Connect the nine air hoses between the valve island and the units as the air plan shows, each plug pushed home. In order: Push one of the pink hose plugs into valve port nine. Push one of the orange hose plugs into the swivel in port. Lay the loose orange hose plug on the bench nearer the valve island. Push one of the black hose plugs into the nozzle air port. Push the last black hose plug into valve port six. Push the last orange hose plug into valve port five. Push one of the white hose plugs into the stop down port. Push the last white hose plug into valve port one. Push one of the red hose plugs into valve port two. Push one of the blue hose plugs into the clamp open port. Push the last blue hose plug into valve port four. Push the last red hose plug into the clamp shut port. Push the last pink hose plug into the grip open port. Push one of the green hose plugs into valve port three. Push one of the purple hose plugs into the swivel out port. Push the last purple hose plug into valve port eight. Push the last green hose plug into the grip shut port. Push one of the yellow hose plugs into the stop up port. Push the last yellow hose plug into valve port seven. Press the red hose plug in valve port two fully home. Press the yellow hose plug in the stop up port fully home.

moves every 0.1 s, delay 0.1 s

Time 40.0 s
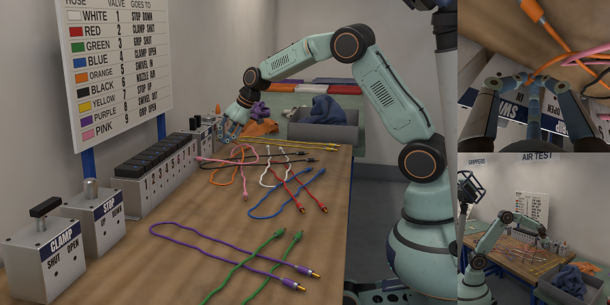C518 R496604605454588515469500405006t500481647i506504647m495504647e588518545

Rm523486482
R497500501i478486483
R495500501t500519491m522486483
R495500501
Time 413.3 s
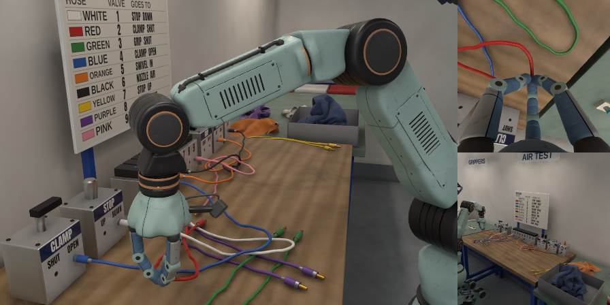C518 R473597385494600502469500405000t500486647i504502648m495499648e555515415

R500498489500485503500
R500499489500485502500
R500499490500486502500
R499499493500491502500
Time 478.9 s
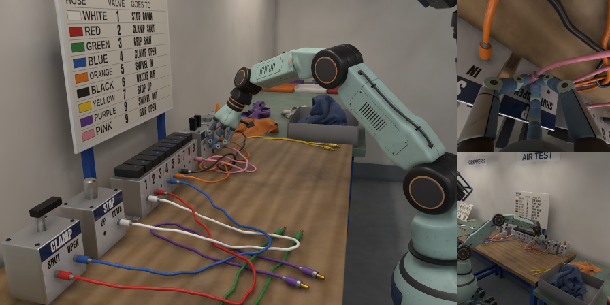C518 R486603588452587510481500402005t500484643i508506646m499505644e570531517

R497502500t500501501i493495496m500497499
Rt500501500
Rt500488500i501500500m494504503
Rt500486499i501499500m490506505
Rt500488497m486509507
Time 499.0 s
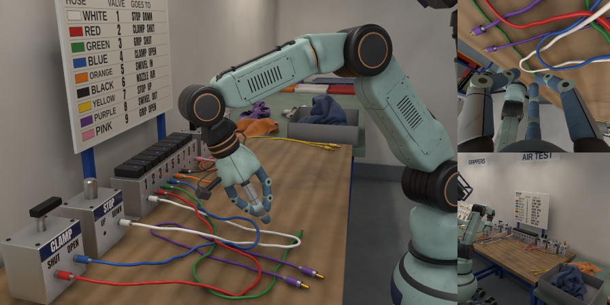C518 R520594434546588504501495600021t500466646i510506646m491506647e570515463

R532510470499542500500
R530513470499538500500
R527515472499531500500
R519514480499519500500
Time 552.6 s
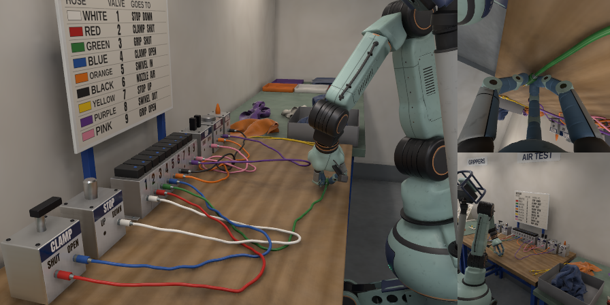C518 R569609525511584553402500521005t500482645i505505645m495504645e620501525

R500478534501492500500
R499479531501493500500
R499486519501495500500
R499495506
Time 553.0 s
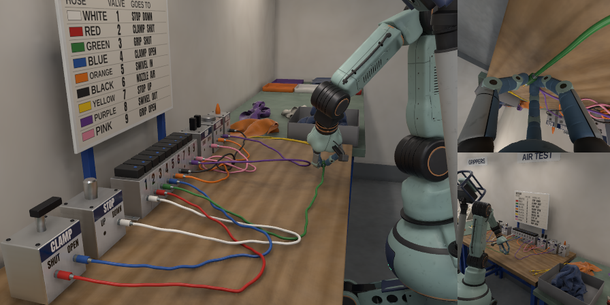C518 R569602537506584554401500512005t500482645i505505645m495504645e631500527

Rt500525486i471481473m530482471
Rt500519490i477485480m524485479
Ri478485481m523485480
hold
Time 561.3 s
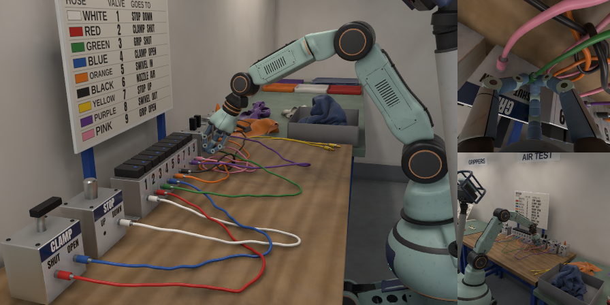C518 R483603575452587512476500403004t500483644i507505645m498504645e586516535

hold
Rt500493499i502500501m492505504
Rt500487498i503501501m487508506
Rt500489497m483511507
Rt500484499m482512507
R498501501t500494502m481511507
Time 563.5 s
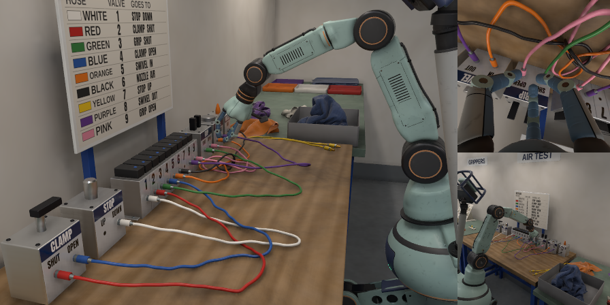C518 R499592580461587530437499422022t500468646i510506647m489506648e599508529

R527495509500531499500
R528495510500534500500
R530497512500538500500
R532498513500540499500
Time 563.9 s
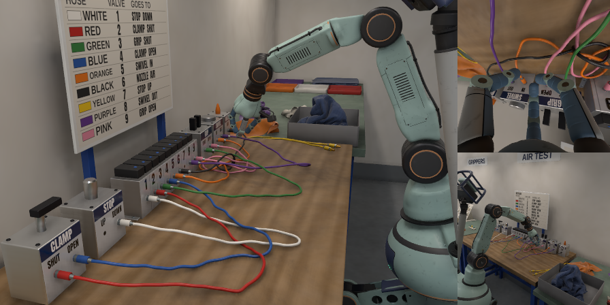C518 R511591584477587543410499456021t500466646i510506647m491505646e601507528

R533499514500542499500
R533500515500543499500
R534501515499543500500
R535501516500543500500
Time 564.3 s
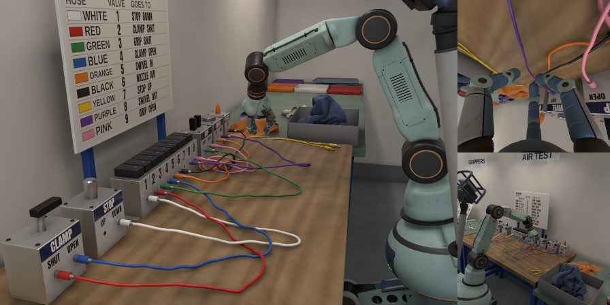C518 R526590590506588548401498516021t500466646i510506647m491505646e598508529

R535501516500542499500
R535502517500542499500
R535503517500542500500
R535504516500542500500
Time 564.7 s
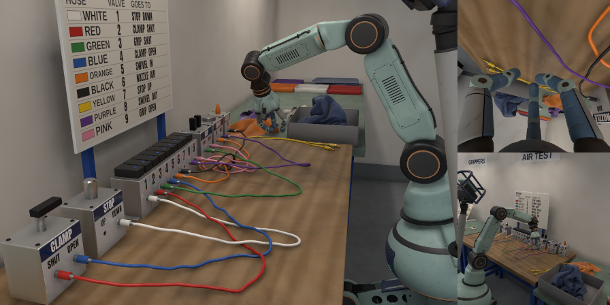C518 R544591598536588532437498577021t500466646i510506647m491505646e593512536

R536504516500542500500
R537504517500542500500
R538505516500542500500
R539506516501542500500
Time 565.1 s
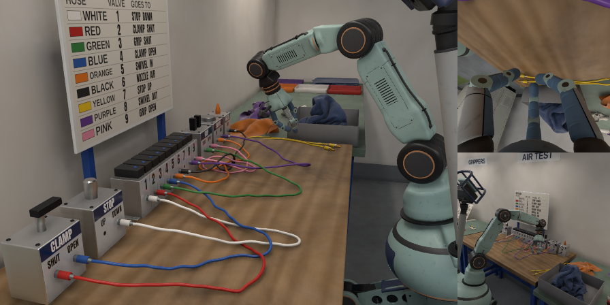C518 R560593604547588505495498600021t500466646i510506647m491505646e592515544

R540506516501542500500
R540506515501541500500
R541508515501541500500
R543511514501541500500
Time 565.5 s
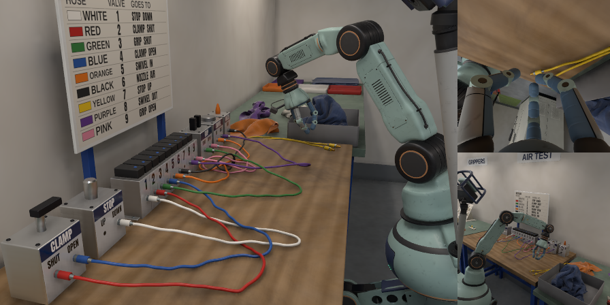C518 R577596610541589477555496583021t500466646i510506647m491505646e596517554

R541513514501537500500
R537514512500530500500
R526514508500518500500
R514512504500507500500
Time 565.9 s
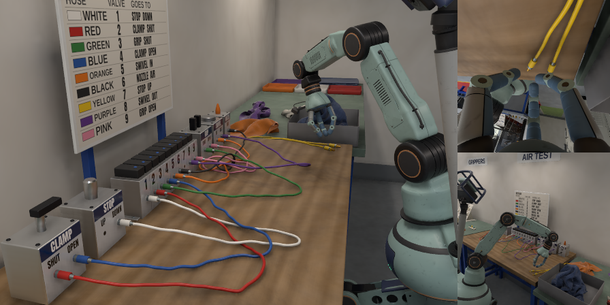C518 R592601614526589462586497552021t500466646i510506647m491505646e602518561

R505507501
R501502501
hold
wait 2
R499511493500493499500
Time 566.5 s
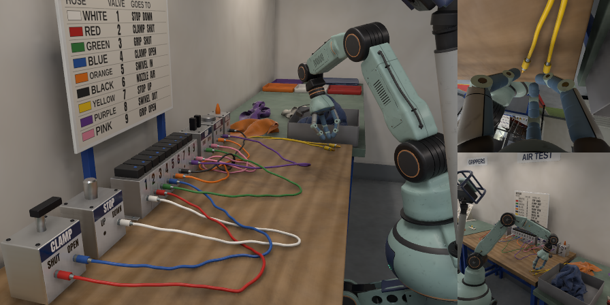C518 R593603615526589462586496550021t500466646i510506647m491505646e603518561

R499522488499487499500
R499521490499490499500
R500515497
R501509500
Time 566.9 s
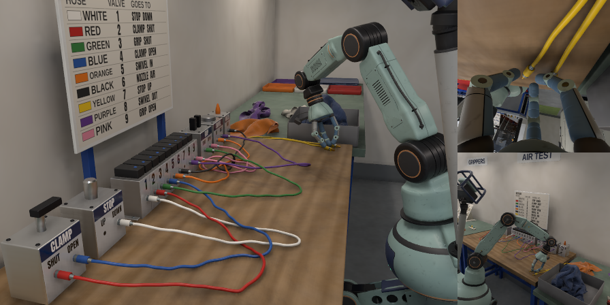C518 R593611611532588464579496561021t500466646i510506647m491505646e600518561

R500505500
hold
Ri503501501
Ri506502502
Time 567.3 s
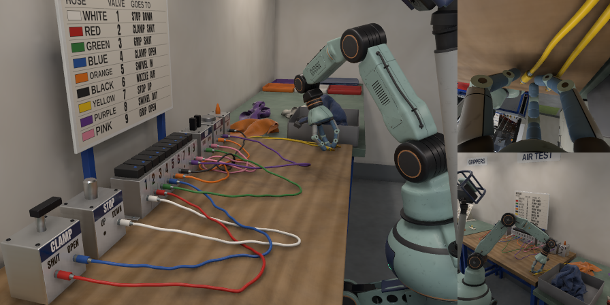C518 R593612611532588465579496561020t500466646i508505646m491505646e600519561

Rt500500501i508502503
Ri509503504
Rt500505500i500499501
Rt500512500
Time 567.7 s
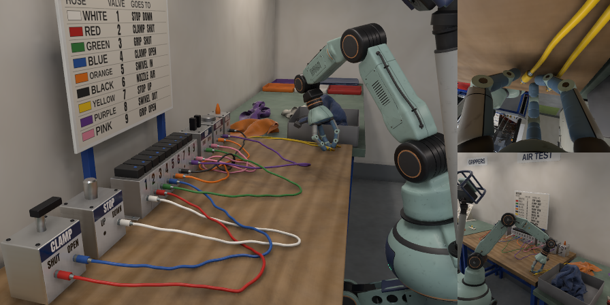C518 R593612611532588464579496561020t500467647i509506646m491505646e600519561

R500502501t500513500
R500503500t500512500
R500505500t500513500
R501507500t500505498i495496497m506496497
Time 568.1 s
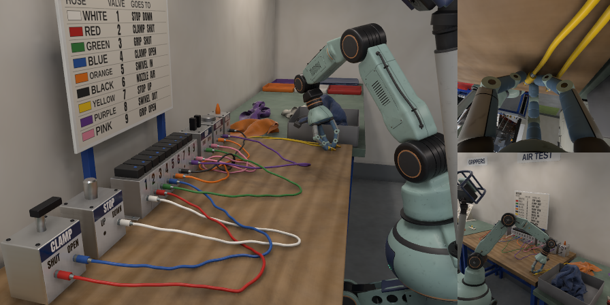C518 R593612611531588464579496561011t500479647i507506646m491505646e600519561

R502509501t500516491i481487486m520488486
Rt500525483i470481472m531481472
Rt500528483i469481470m531481470
Rt500528483i469481469m531481469
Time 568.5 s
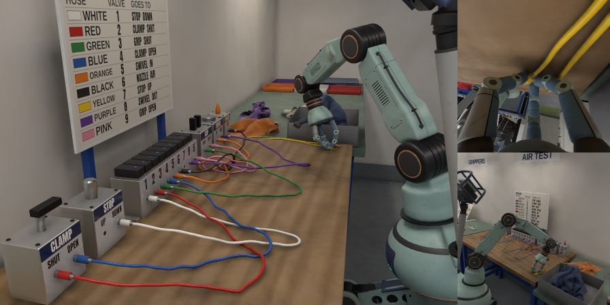C518 R593613611531588464579497561005t500481645i505505644m495504645e600519561

hold
hold
Rm531481469
R502505502
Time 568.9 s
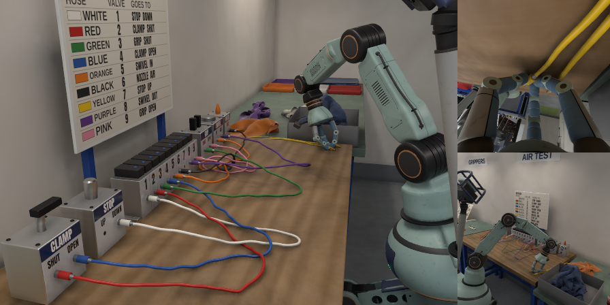C518 R593613611531588464579497561005t500482644i504505644m495504645e600519561

R502499501
R501490501
R499472499500497499500t500525485i471481472m530482471
R498457498500493500500t500520490i477484480m524485479
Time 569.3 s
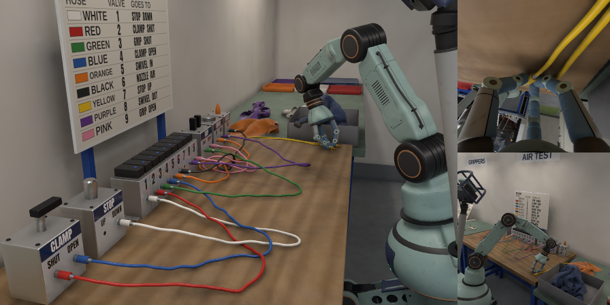C518 R593611611531588464579496561005t500482644i504505644m495504645e600518561

R496449496499486500500
R494447494499478499500t500523487i473482475m527483475
R492450492498471498500t500526485i471481471m530482471
R491452491498467498500t500527483i469480469m531481469
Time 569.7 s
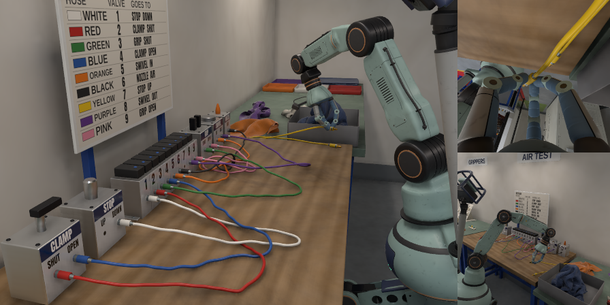C518 R592588610540588473560496580005t500482645i505505645m495504645e602512549

R490457490498465498500
R491459489498464498500t500525485i471481472m530482471
R491463488498465497500t500522488i474482476m527483476
R491464487499465497500t500518491i478485481m523486481
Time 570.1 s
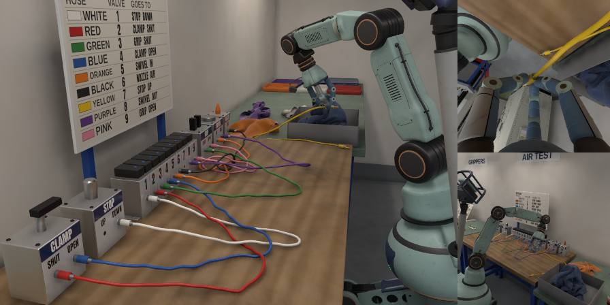C518 R588569606551586496512498599005t500482644i504505645m495504645e606507536

R491463485499465498500
R491462483499466498500t500522488i475483477m526484477
R491463482500471498500t500525486i472481473m529482473
R492465482500478498500t500527483i470480469m531481468
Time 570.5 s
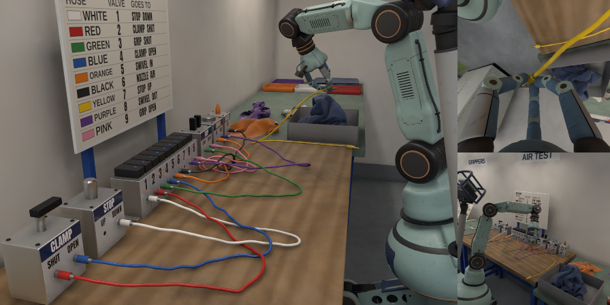C518 R584553600550584522461499592005t500482645i504505645m495504645e614502523

R495474486500489499500t500525485i471481472m530482471
R497484492t500520489i477484480m524485479
R498493497t500518491i478485482m523486481
R499498499499500500500i478485481
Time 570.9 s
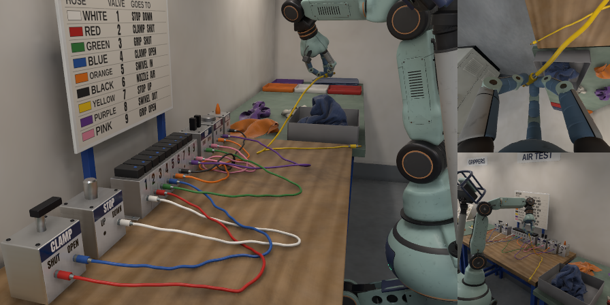C518 R582543595547583529448499585005t500482645i505505645m495504645e617501520

hold
R500500500500500500500t500519490
hold
hold
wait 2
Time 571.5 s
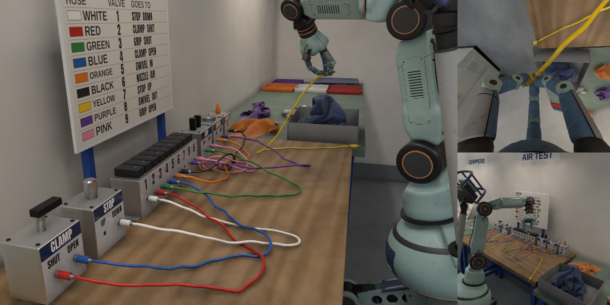C518 R582543594547584529448500585005t500482645i505505645m495504645e617501520

hold
B500502500
B500506500
R500500499 B500510500
B500514500
B500517500
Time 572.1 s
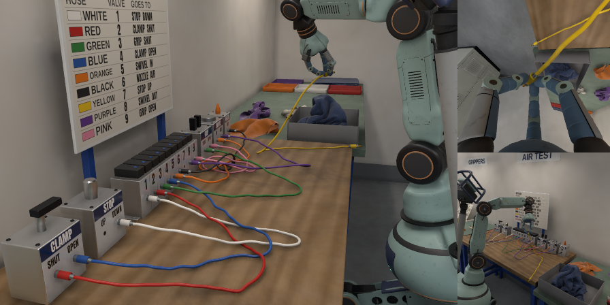C518 R581543592547584529448500585005t500482645i505505645m495504645e616501516

B500521500
B500524500
B501528500
B501531499
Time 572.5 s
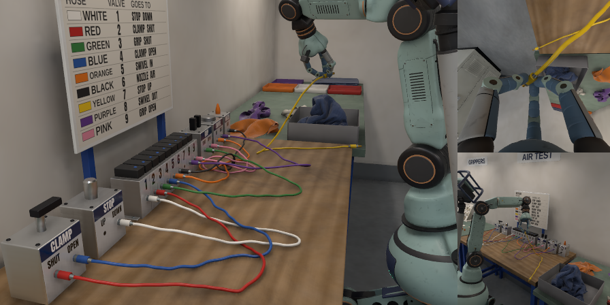C518 R578543583547584529448500585005t500482645i505505645m495504645e613501507

B500532499
B500534500
B500536500
B500537500
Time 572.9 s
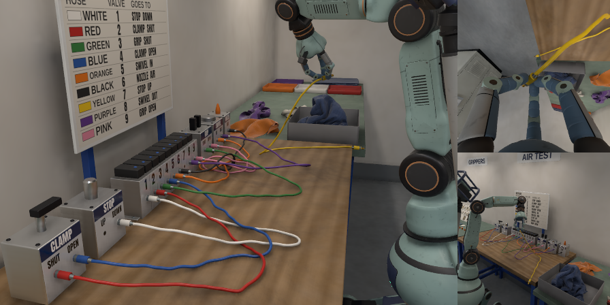C518 R574543569547584529448500585005t500482645i505505645m495504645e609501492

B500538500
B501539500
B501539499
B500538499
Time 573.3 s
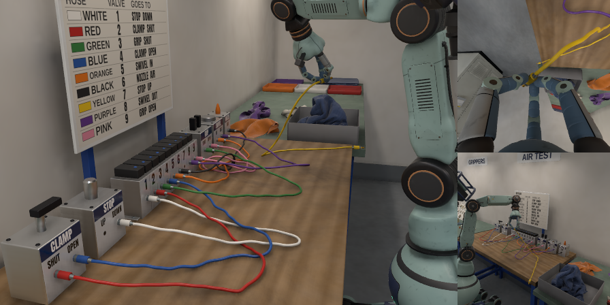C518 R570543555547584529448500585005t500482645i505505645m495504645e605501480

B500536500
B500535500
B500533500
B500531500
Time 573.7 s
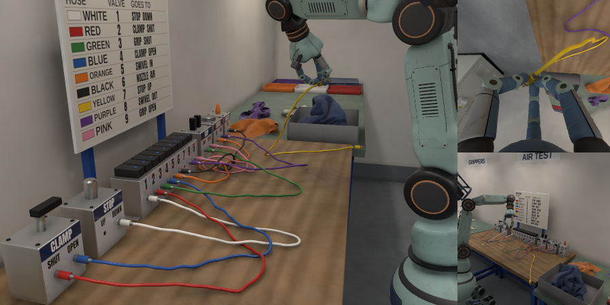C518 R564543538547584529448500586005t500482645i505505645m494504645e599501462

B501529500
B501526500
B500523500
B500519500
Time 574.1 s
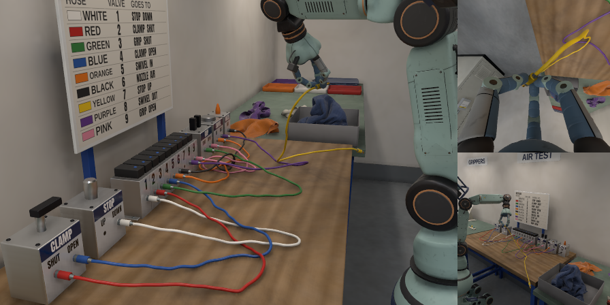C518 R561543526547584529448500585005t500482645i505505645m495504645e596501451

B500515500
B500511500
B500508499
hold
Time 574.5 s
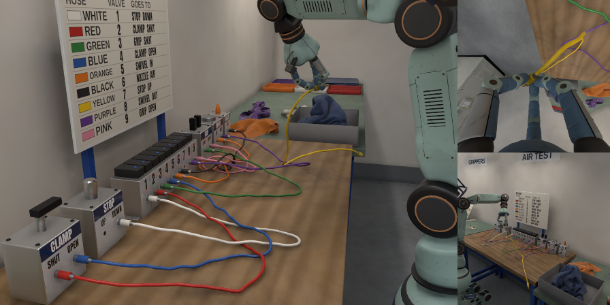C518 R559543520547584529448500585005t500482645i505505645m495504645e594501446

hold
hold
hold
hold
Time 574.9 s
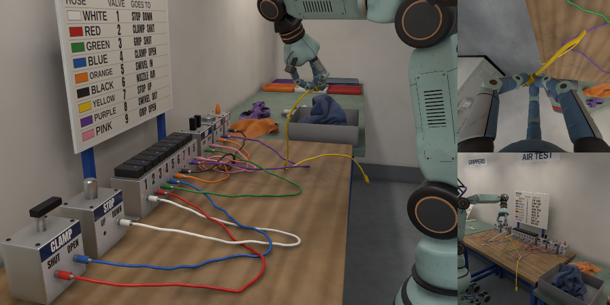C518 R559543520547584529448500586005t500482645i505505645m495504645e594501446

hold
hold
hold
hold
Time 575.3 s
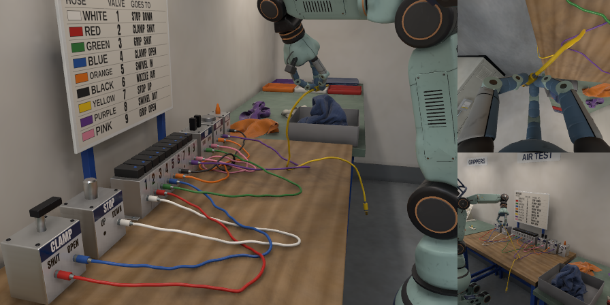C518 R559543520547584529448500586005t500482645i505505645m495504645e594501445

hold
hold
hold
hold
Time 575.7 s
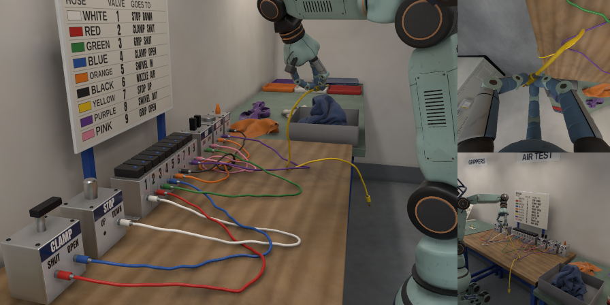C518 R559543520547584529448500586005t500482645i505505645m495504645e594501445

hold
hold
hold
hold
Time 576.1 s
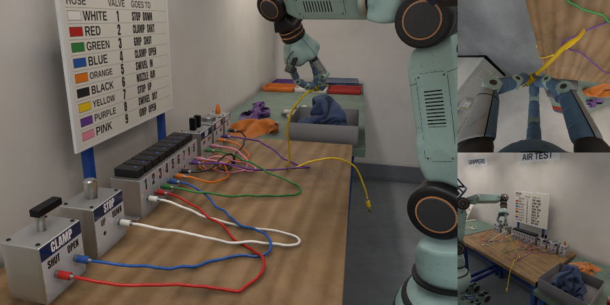C518 R559543520547584529448500586005t500482645i505505645m495504645e594501445

hold
hold
hold
hold
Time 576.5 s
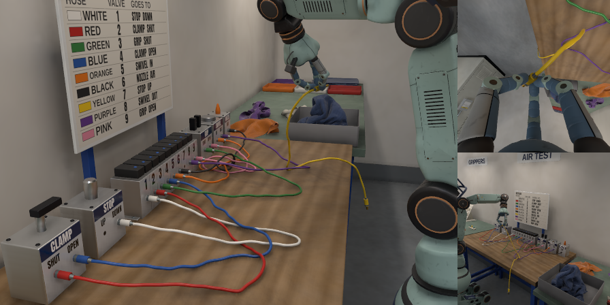C518 R559543520547584529448500586005t500482645i505505645m495504645e594501445

hold
hold
hold
hold
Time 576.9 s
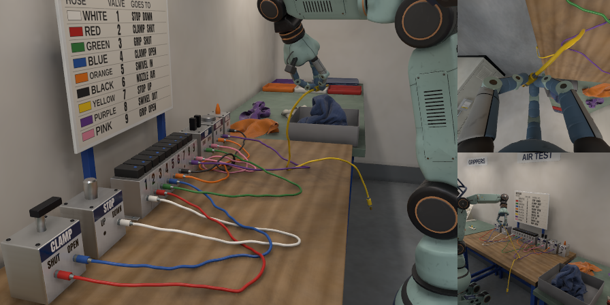C518 R559543520547584529448500586005t500482645i505505645m495504645e594501445

hold
hold
hold
hold
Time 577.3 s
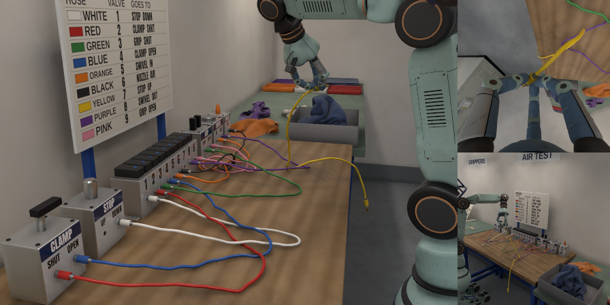C518 R559543520547584529448500586005t500482645i505505645m495504645e594501445

hold
hold
hold
hold
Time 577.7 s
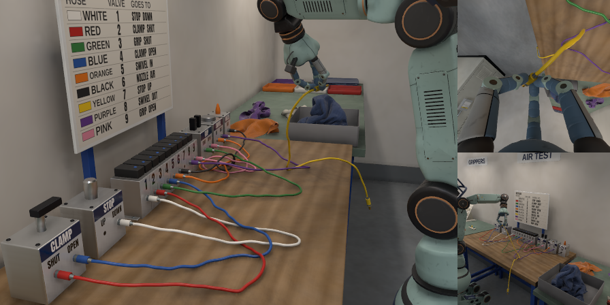C518 R559543520547584529448500586005t500482645i505505645m495504645e594501445

hold
hold
hold
hold
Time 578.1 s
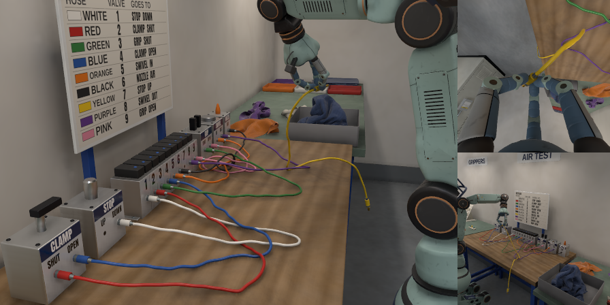C518 R559543520547584529448500586005t500482645i505505645m495504645e594501445

hold
hold
hold
hold
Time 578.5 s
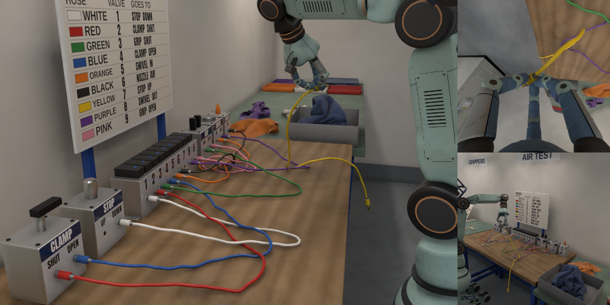C518 R559543520547584529448500586005t500482645i505505645m495504645e594501445

hold
hold
hold
hold
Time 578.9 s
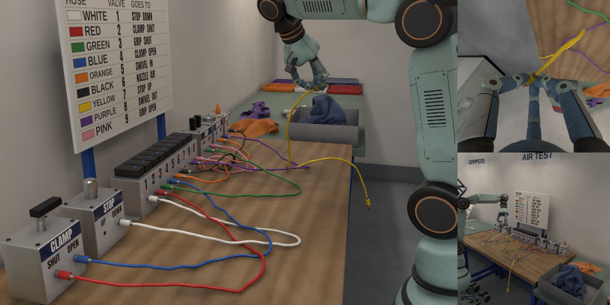C518 R559543520547584529448500586005t500482645i505505645m495504645e594501445

R494496501
R486492503500498500500
R473486503500490500500
R462482502500481500500
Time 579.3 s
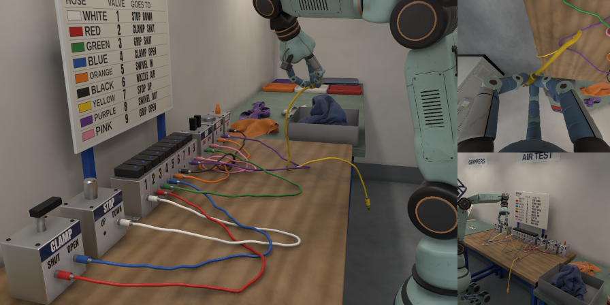C518 R553539521545584531443500582005t500482645i505505645m495504645e591502448

R455481498500473500500t500520489i476484479m525485479
R454483494500469500500t500523487i473482475m527483475
R453484490500471501500t500526485i471480471m530482471
R453485486499476501500t500527484i470480469m531481469
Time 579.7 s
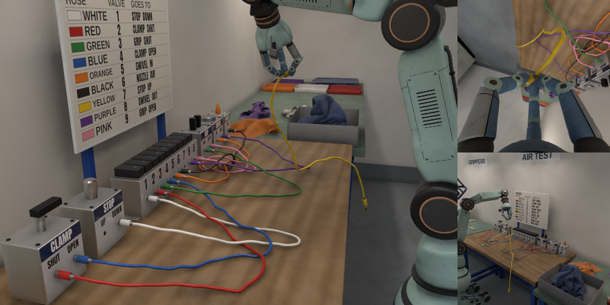C518 R532532519529584547415500552005t500482645i504505645m495504645e587503450

R453488483499484500500t500527483
R453489479500488500500
R455492474500482501500
R458493471500473501500t500526484
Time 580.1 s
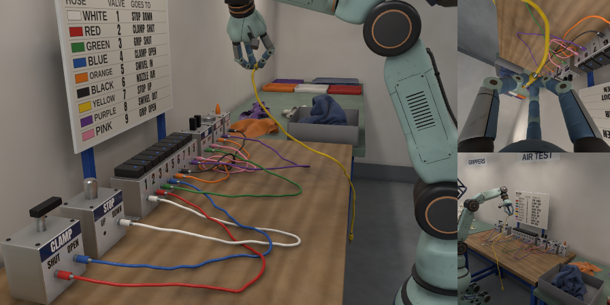C518 R514527512519584551406501534004t500483644i504505644m495504645e579506453

R462494469500468501500
R464495468500467501500
R464497466499468501500
R465498464499471500500
